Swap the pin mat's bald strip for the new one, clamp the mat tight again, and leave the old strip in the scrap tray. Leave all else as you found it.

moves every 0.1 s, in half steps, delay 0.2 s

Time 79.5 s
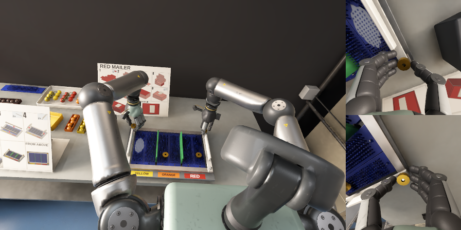C543 R561692429500600493541506591028t500476645i523521647m500522647r477522647e602601373 L465690429500600493414504551028t500524645i523478646m500478647r477478646e449595363

R501498495499484503500t500507498i500497499m500494498r500497499 L501496497500486500500t500501500i500504501m500501500r500504501
R501498495499476503500t500520491i500491496m500485494r500490496 L499498498499476503500t500498499i500499500m500502499r500499500
R501498495499456503500t500531483i500485493m500477491r500484493 L498498497500456504500t500484494i500505498m500510497r500505498
R502498496500436504500t500525487i500489496m500479493r500489496 L501498497500436504500t500471486i500513495m500518494r500512495
R503496498501418506500t500519492i500496499m500479494r500496499e490480494 L500498496501418506500t500463479i500518493m500524491r500518493
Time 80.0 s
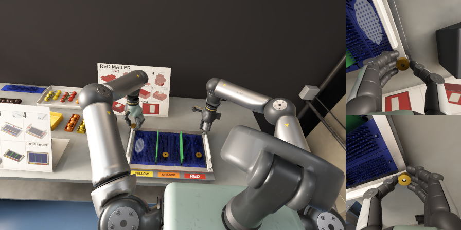C543 R561692429500600493528507596024t500481644i523515645m500523647r477515646e603601373 L465690429500600493408503539027t500522645i523482647m500478647r477482647e449596363

R504496500501404506500t500517493m500477493r500503502 L504496495500406507500t500467480m500525490r500514494
R503496501500398507500t500518492m500476492r500503501 L507496496500400507500t500470484m500528490r500508497e505508504
R503498501500398507500t500520491i500499501m500475492r500500501e485492498 L510496497501398509500t500477488i500500501m500525492r500500501e508500505
R503498501500398507500t500521490i500499500m500476492r500499500e489502502 L510496497501398509500t500481491i500496503m500523494r500496503e509498504
R503498501500400507500t500519491m500477492r500499500e489506502 L509498499501400509500t500484493i500494503m500521494r500494503e510502506
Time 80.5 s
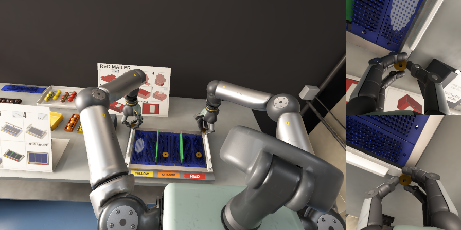C543 R562692428500600493443505582023t500483644i523506642m500523647r477507643e602595371 L464690428500600493412497452022t500514643i523499640m500475647r477499639e446600363

R500498500500396507500t500517493i500501501m500482495r500501501e489506502 L507498500501398509500t500487495i500494503m500519495r500494503e510502506
R500498500500396504500t500515494i500503501r500502501e489504502 L507498500500400507500t500489496i500494502m500517496r500494502e510504506
R498498501500398504500t500513495m500481494r500503501e489506502 L505498501500398507500t500490496i500495501m500515496e510502506
R497498499499406505500t500511496i500503501m500482495 L504500500500406507500t500491496i500496501r500496501
R499498498500440504500m500481494e491502501 L503500498500442504500t500492497i500496501m500513497r500496501
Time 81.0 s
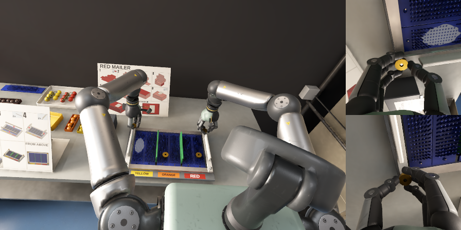C543 R563692429500600494400500499023t500483644i523507643m500524648r477507644e602594371 L465689428500600494490494401023t500517645i523492644m500476647r477492644e446599363

R498498497501478502500t500510496i500502501 Lt500490496i500498501m500515496r500498501
Rt500509497m500482495 Lt500487495i500501500m500516496r500501500
L502500499500500500500t500485494m500517495
Rm500483495 Li500502499r500502499
Rt500507497m500487496 Lt500488496m500513497
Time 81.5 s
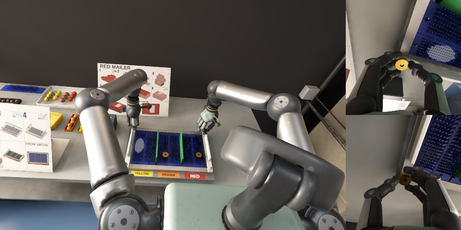C543 R563692429500600494407498464023t500483644i523509644m500523648r477509644e602594371 L465689428500600494525494403023t500518645i523488645m500477647r477488645e446600363

R499498498500502500500t500503499m500496499 L502498499500502500500t500496499i500499500m500504499r500499500
R498496497500504500500t500500499m500501500 L500498500500506500500t500501500m500499500
R498496497500508500500t500500499i500501500r500501500 L500496500500510500500i500498501r500498501
R498494497500516500500t500500499i500502500m500502500r500502500 L500494500500516500500t500501500i500498501m500499500r500498501
R497492495499536498500t500501500m500502500r500502500 L500492500499534498500i500497501m500499500r500497501
